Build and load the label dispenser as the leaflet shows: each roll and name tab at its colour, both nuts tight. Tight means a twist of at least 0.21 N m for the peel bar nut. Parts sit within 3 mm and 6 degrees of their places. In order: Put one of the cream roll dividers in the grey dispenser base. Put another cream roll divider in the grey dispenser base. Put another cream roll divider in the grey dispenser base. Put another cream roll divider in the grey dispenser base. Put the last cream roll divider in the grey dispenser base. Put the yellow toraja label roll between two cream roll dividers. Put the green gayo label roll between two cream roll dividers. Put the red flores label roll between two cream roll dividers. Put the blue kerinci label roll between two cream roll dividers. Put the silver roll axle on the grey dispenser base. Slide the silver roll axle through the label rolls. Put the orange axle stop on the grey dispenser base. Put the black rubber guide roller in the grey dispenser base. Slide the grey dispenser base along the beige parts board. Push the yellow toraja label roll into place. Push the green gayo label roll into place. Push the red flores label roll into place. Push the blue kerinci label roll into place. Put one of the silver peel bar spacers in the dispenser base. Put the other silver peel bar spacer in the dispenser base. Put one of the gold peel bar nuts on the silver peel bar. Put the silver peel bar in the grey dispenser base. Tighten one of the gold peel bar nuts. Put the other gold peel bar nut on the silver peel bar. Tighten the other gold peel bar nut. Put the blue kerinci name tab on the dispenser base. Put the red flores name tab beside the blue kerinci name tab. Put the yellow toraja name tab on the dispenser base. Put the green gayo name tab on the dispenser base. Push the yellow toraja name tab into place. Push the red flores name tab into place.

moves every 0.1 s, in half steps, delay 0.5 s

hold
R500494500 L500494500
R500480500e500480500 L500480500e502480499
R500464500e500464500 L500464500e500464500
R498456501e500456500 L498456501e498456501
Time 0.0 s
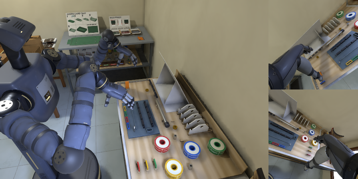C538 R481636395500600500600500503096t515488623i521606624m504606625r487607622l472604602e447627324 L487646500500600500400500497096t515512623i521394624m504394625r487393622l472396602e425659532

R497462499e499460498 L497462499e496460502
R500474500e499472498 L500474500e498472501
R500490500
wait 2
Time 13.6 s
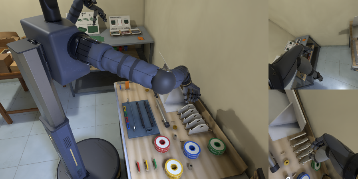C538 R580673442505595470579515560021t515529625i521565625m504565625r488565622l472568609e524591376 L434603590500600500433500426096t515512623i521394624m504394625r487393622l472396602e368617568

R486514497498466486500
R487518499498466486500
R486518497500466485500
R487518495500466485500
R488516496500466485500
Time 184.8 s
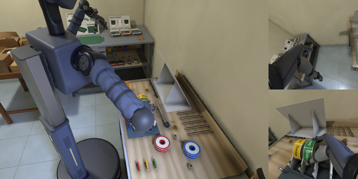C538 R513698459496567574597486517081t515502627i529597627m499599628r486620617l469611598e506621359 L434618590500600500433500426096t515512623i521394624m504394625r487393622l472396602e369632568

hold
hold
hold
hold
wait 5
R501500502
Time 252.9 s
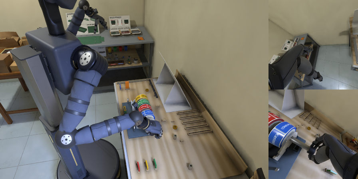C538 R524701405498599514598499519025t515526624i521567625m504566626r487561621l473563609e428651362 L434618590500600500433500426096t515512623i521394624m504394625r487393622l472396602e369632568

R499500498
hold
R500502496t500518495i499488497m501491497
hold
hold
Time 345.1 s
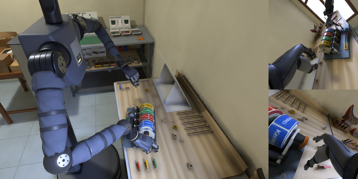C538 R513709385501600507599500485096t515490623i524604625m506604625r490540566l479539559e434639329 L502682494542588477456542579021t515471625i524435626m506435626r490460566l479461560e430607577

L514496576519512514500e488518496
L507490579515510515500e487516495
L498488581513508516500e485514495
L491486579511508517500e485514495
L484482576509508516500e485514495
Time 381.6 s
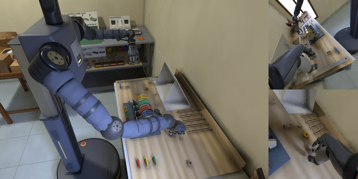C538 R560713412500600500582500557022t515520624i515573625m506544574r490540566l479539559e477636360 L495673557500600500481500598021t515471625i524435626m506435626r490460566l479461560e417620573

R499500498t500505500i500495500
Rt500504500i500495500
Rt500504500i500495500
Rt500504500i500495500
Rt500504500i500495500
Rt500504500i500495500
Rt500504500i501494500
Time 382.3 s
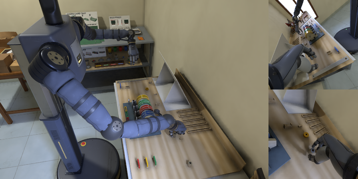C538 R560714412500600500582500557016t515525624i515568625m506544574r490540566l479539559e477636360 L495673557500600500481500598021t515471625i524435626m506435626r490460566l479461560e417620573

Rt500502499i500497499
Rt500506498i501493497m500500498r500500498l500500499
R500502500t501511497i502489496m500500497r500500497l500500497
Rt501511497m500500497r500500497l501500497
Rt501512497m500500497r500500497
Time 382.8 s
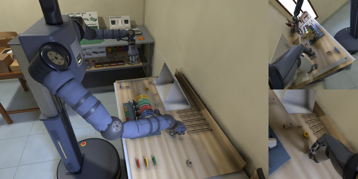C538 R560714412500600500582500557007t515530624i515562626m506544574r490540566l479539559e477636360 L495673557500600500481500598021t515471625i524435626m506435626r490460566l479461560e417620573

Rm500500497r500500497l501501498
Rm500500497r500500497l500500498
Rm500500497r500500497l500500498
Rt501511497m500500497r500501497l500500498
hold
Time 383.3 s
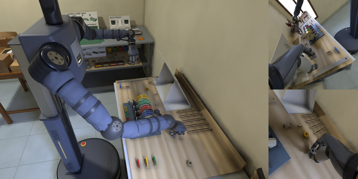C538 R560714412500600500582500557006t515531624i516560625m506544571r490540563l479539557e477636360 L495673557500600500481500598021t515471625i524435626m506435626r490460566l479461560e417620573

Rm500500497r500501498l500501498
hold
hold
R501494497m500501498r500501498l500501499
R501486497e504490490
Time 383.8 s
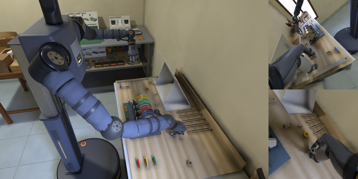C538 R560714412500600500582500557006t515531624i516560625m506544566r490541559l479540553e477636360 L495673557500600500481500598021t515471625i524435626m506435626r490460566l479461560e417620573

R502476499
R498468501
R492458506500496500500
R487448510500494500500
R481434516502492499500
R475426519501490502500
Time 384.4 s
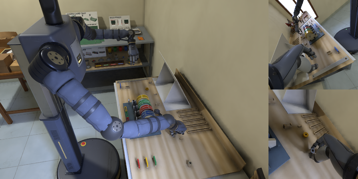C538 R560713411500600500582500557006t515531624i516560625m507545563r490542556l479541551e477635359 L495673557500600500481500598021t515471625i524435626m506435626r490460566l479461560e417620573

R469426526501488502500
R466432533501488502500
R458440541501486502500
R451444548500484500500
R444450553500482500500e506486493
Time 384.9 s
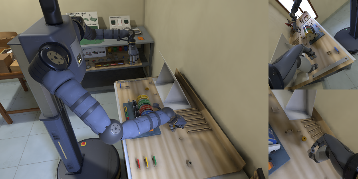C538 R557700414501600500580499560006t515531624i516560625m507545563r490542556l479541551e476632353 L495673557500600500481500598021t515471625i524435626m506435626r490460566l479461560e417620573

R441454557501482502500
R440466559501482502500
R440482564501480502500
R440494564500478500500
R439502562500478500500
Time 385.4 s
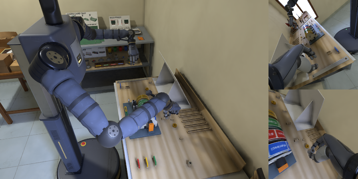C538 R547682423500600500572499570006t515531624i516560625m507545563r490542556l479541551e476628347 L495673557500600500481500598021t515471625i524435626m506435626r490460566l479461560e417620573

R437504563501478502500
R439502562501478502500
R438500564500476500500t502511497r499501500
R438498564500478500500
R435500563500478500500
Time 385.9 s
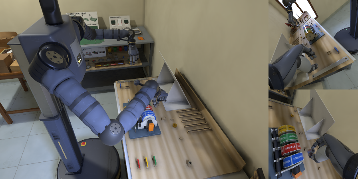C538 R531675439500600500558500581006t515531624i516560625m507545563r490542556l479541551e478628350 L495673557500600500481500598021t515471625i524435626m506435626r490460566l479461560e417620573

R432504560500478500500
R434508560500478500500
R438510560500478500500
R447520554501482502500
R455530549501486502500
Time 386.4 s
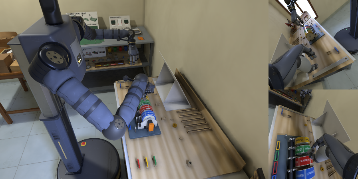C538 R514676456500600500540500592006t516531624i516560625m507545563r490543556l479541551e479632358 L495673557500600500481500598021t515471625i524435626m506435626r490460566l479461560e417620573

R463540541500488500500e497514534
R470544532502490499500
R480542521502494499500
R486536514500496500500
R492530507
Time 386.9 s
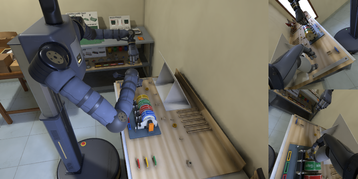C538 R497678472500600500521500598006t516531624i516560625m507545563r489543556l479541551e480636370 L495673557500600500481500598021t515471625i524435626m506435626r490460566l479461560e417620573

R497526503
R500520500
R499512498
R499506498
hold
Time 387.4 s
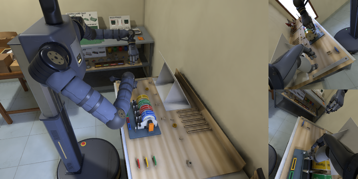C538 R490689480500600500513500599006t516531624i516560625m507545563r489543556l479541551e478640377 L495673557500600500481500598021t515471625i524435626m506435626r490460566l479461560e417620573

hold
hold
hold
R500502500
R501506502
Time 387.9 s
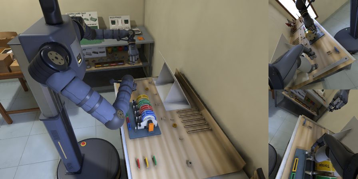C538 R490694480500600500513500599006t516531624i516560625m507545563r489543556l479541551e477641378 L495673557500600500481500598021t515471625i524435626m506435626r490460566l479461560e417620573

R502508504
R501508502
R500508500
R500508500
R500508500
R497508499
R497508499
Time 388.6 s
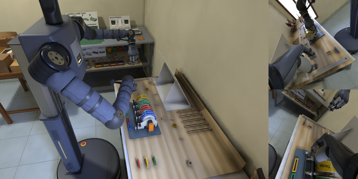C538 R490695481500600500513500599006t516531624i516560625m507545563r489543556l479541551e476642378 L495673557500600500481500598021t515471625i524435626m506435626r490460566l479461560e417620573

R499508498
R499498498
R500492500
hold
hold
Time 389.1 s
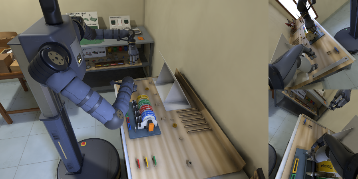C538 R490697481500600500513500599006t516532624i516560625m507545563r489543556l479541551e476642378 L495673557500600500481500598021t515471625i524435626m506435626r490460566l479461560e417620573

R500500500
hold
hold
R499500498
hold
R499502498
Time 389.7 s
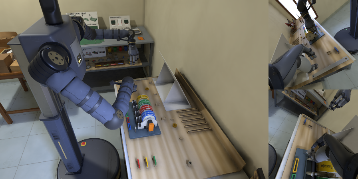C538 R490697481500600500513500599006t516532624i516560625m507545563r489543556l479541551e476642378 L495673557500600500481500598021t515471625i524435626m506435626r490460566l479461560e417620573

hold
Rt499511497
hold
R499502498
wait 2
R500500500
R500502500
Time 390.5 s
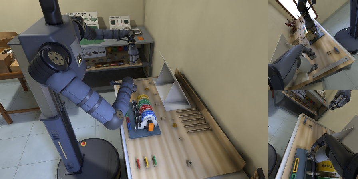C538 R490697481500600500513500599006t516532624i516560625m507545563r489543556l479541551e476642378 L495673557500600500481500598021t515471625i524435626m506435626r490460566l479461560e417620573

Rt501510497
hold
hold
R500502500
R500506500
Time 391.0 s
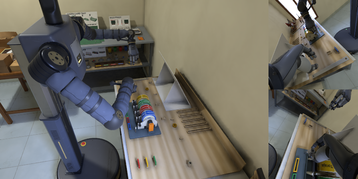C538 R490698480500600500513500599006t515532624i516560625m507545563r489543556l479541551e476642378 L495673557500600500481500598021t515471625i524435626m506435626r490460566l479461560e417620573

R499510498
R499512498
R499512498
R501510497
R502510499
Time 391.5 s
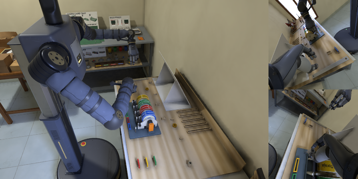C538 R490698480500600500513500599006t515532624i516560625m507545563r489543556l479541551e475643378 L495673557500600500481500598021t515471625i524435626m506435626r490460566l479461560e417620573

R502512499
R500514500
R500496500
hold
hold
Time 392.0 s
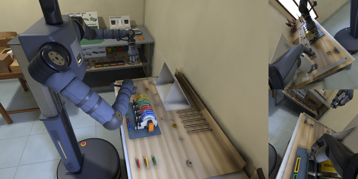C538 R490701480500600500513500599006t515532624i516560625m507545563r489543556l479541551e475643378 L495673557500600500481500598021t515471625i524435626m506435626r490460566l479461560e417620573

hold
hold
Rt502510497
hold
hold
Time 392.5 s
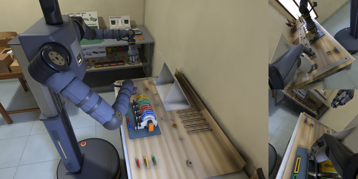C538 R490702480500600500513500599006t516532624i516560625m507545563r489543556l479541551e474644379 L495673557500600500481500598021t515471625i524435626m506435626r490460566l479461560e417620573

hold
R500500500
R500502500
R500506500
R500508500
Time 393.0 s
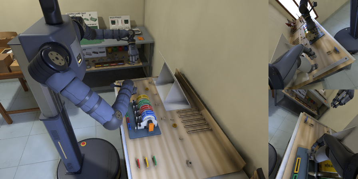C538 R490702480500600500513500599006t516532624i516560625m507545563r489543556l479541551e474644379 L495673557500600500481500598021t515471625i524435626m506435626r490460566l479461560e417620573

R500510500
R498510501
R497512499
R499510498
R499510498t499510497
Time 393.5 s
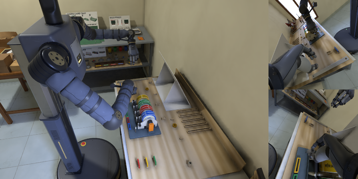C538 R490702480500600500513500599006t517532624i516560625m507545563r489543556l479541551e474644379 L495673557500600500481500598021t515471625i524435626m506435626r490460566l479461560e417620573

R499510498
R500512500
R502512499
R500512500
R500510500
